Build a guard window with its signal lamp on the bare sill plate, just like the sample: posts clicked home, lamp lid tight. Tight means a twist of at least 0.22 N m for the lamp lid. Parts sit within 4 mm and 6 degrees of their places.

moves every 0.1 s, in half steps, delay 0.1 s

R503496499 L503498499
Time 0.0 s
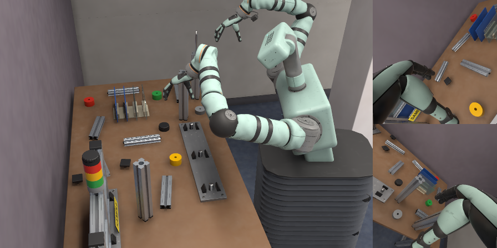C536 R546692677501600500400501503081t513490603i518589604m503589605e634673704 L494710586503600500600497497081t513510603i518411604m503410605e531691517

L498504490500504500500
L487514479500510500500
R502498496 L479524463502514501500
L476536449502518501500
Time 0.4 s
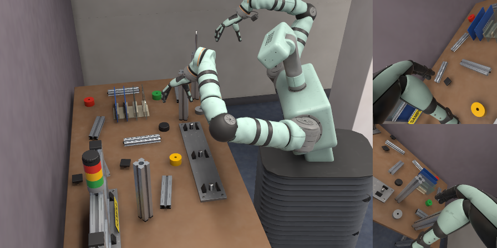C536 R546692677501600500400501503081t513490603i518589604m503589605e634673704 L491714582502600500599498490081t513510603i518411604m503410605e531697513

L477544432500524500500
L477548416500528500500
L482548403500530500500e532582420
L488544395500532500500e543574420
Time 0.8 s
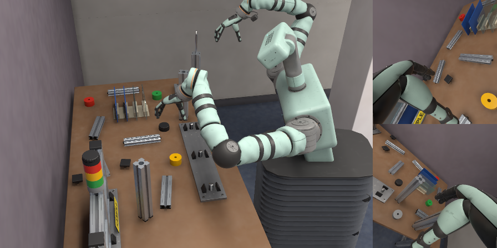C536 R546692677501600500400501503081t513490603i518589604m503589605e634673704 L486725565502600500595498470081t513510603i518411604m503410605e536713497

L497538390500532500500e553560420
L507532392500530500500e559548427
L514524400500528500500
L519514410500526500500
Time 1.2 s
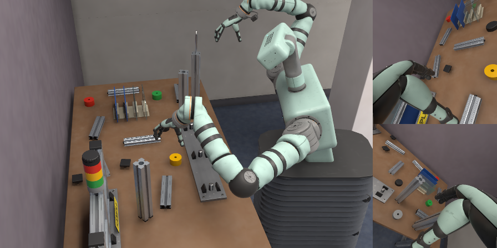C536 R546692676501600500400501503081t513490603i518589604m503589605e634673704 L486733541502600500586499448081t513510603i518411604m503410605e549724480

L520506428499522497500
L517502449499516497500
L512500471498510499500
hold
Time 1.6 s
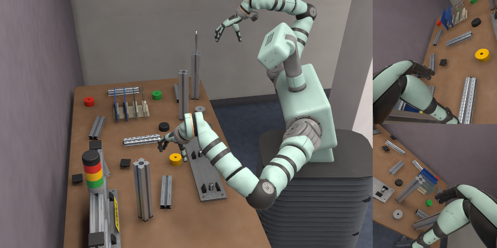C536 R546692676501600500400501503081t513490603i518589604m503589605e634673704 L490734529502600500578498437081t513510603i518411604m503410605e558725473

hold
L502498501501500498500
hold
R504494500 L503494499
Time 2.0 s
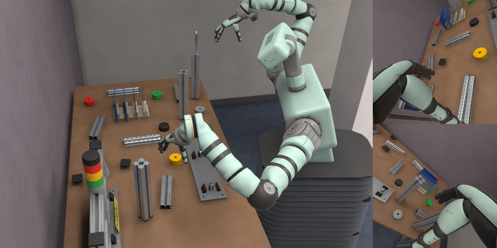C536 R546692677501600500400501503081t513490603i518589604m503589605e634673704 L490734529503600500578498437081t513510603i518411604m503410605e558725473

R506484501e502484501 L504480500499500502500e504478502
R508470501501500503500e506464501 L506462501e511452500
R511456500e507448503 L506450501e514436502
R509448499e501440503 L506444501e514434504
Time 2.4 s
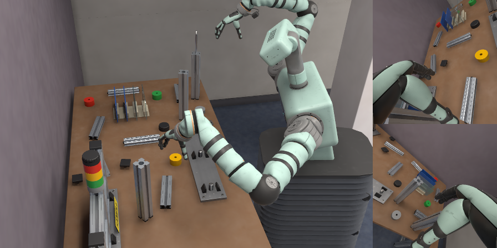C536 R547686676499600501400499503081t513490603i518589604m503589605e636667703 L490727529502600500578498437081t513510603i518411604m503410605e560715473

R504446500e499440502 L504446500501500503500e510440507
R500456500e498446504 L500456500e508450506
R498462499e498450506 L498462499500500500500e505454509
R500462500e499450506 L500462500e505456509
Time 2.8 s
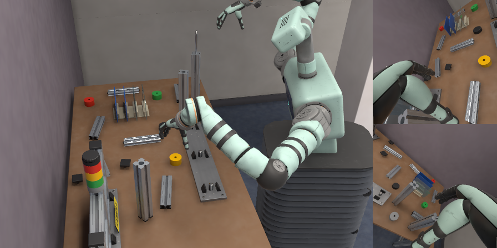C536 R547676676500600501400500503081t513490603i518589604m503589605e637654704 L490717529501600500578499437081t513510603i518411604m503410605e563702474

R502460501e499450506 L502460501e505456509
R502460501e498450506 L504460502e505456509
R500462500e496450505 L502462501e505458509
R497464501e496450505 L500466500e504458510
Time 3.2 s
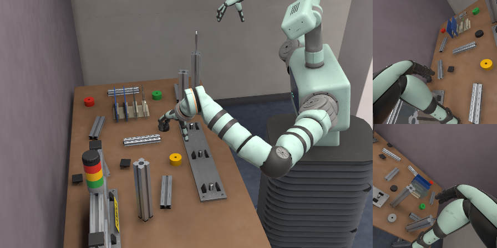C536 R547667676500600501400500503081t513490603i518589604m503589605e637643705 L491708529502600500578499437081t513510603i518411604m503410605e565692476

R497472501498500499500e495452507 L498474499501500498500e505460509
R497484501e495468507 Le501474507
R500496500500500500500 L500498500
hold
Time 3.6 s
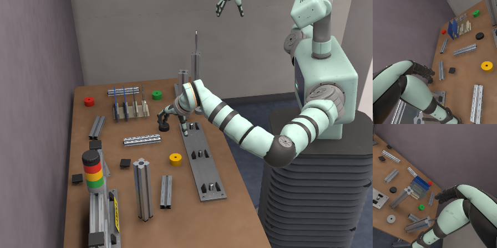C536 R546664677501600500400501503081t513490603i518589604m503589605e636636706 L490706529503600500578498437081t513510603i518411604m503410605e566686477

hold
R502494501
hold
B499497505
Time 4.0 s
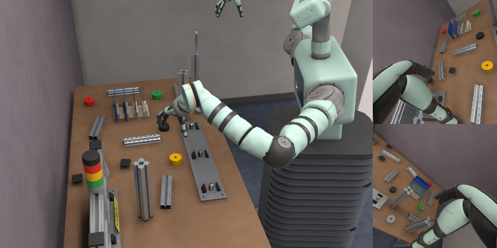C536 R546664677501600500400501503081t513490603i518589604m503589605e636636705 L490706529503600500578498437081t513510603i518411604m503410605e566687477

B497490519
B495480536
B494473548
B493470554
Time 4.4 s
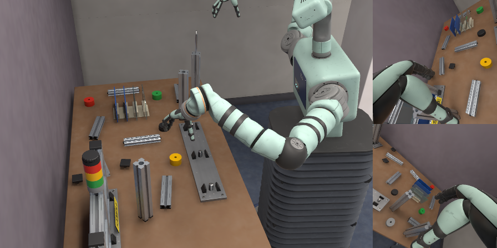C536 R540664674500600500400501493081t513490603i518589604m503589605e627636713 L499706522502600501583498445081t513510603i518411604m503410605e579686478

L501494507498500499500 B493472551
B494478539
B497488522
hold
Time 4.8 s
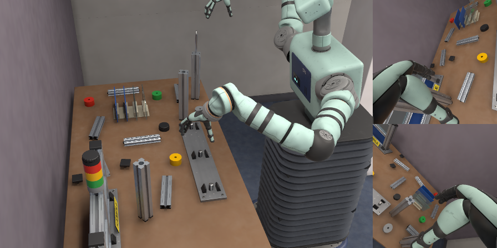C536 R534664675500600500402500481081t513490603i518589604m503589605e615636721 L511705518503600500589497455081t513510603i518411604m503410605e596686482

hold
hold
hold
hold
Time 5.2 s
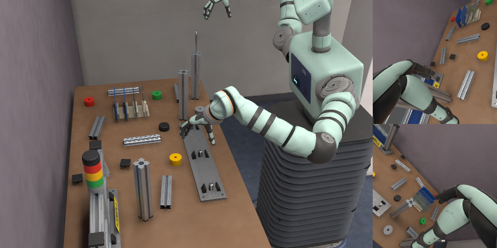C536 R534664672500600500402501481081t513490603i518589604m503589605e616636721 L511706516503600500589498455081t513510603i518411604m503410605e596686482

hold
hold
hold
hold
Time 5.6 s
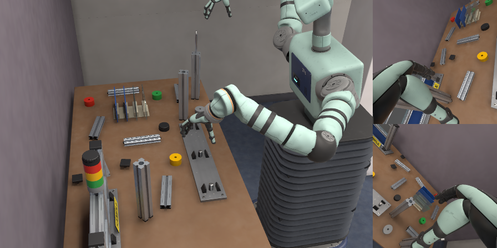C536 R534664673500600500402500481081t513490603i518589604m503589605e616636721 L511706517503600500589498455081t513510603i518411604m503410605e596686482

hold
R502498501
R497500497496498498500
R489502489493498497500
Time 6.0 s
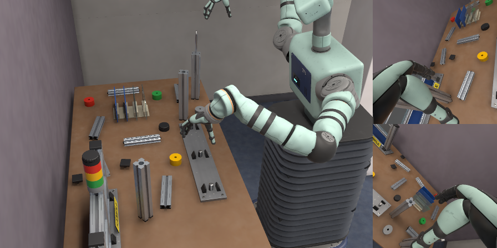C536 R533664672501600499402501481081t513490603i518589604m503589605e615636721 L511705517503600500589498455081t513510603i518411604m503410605e596686482

R479504482487498495500
R469506476482496492500e450510509
R462510473475496492500e439518515
R456514475470498489500e436526518
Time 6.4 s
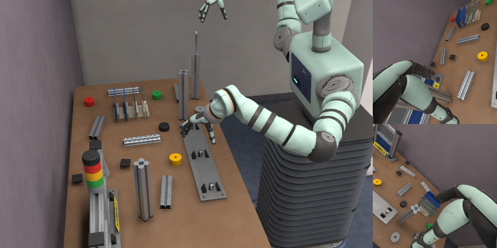C536 R526666667507599486403504478081t513490603i518589604m503589605e605638722 L511706517503600500589498455081t513510603i518411604m503410605e596686482

R453514482462502488500e437538521
R449514493455506488500e439552526
R443516511451512488500e445562531
R440516533447520486500e462568534
